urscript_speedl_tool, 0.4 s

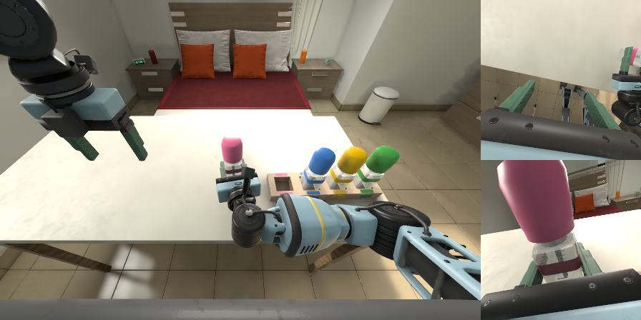R -24 402 336, -19 18 97, 98 0 19, 51. L -244 240 229, 0 100 -1, 100 0 0, 89. Base. Head 0 49. Camera 499, 0 75 66, 100 0 0

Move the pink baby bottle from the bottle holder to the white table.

speedl(in_tool([-0.017, -0.141, 0.062, 0.25, 0.00, -0.04]), a=5) # right
rq_move(162) # right
speedl(in_tool([0.136, 0.133, 0.042, 0.01, -0.01, -0.01]), a=5) # left
rq_move(63) # left
set_base([0.000, 0.000, 0.000])
set_head([0.00, 0.00])
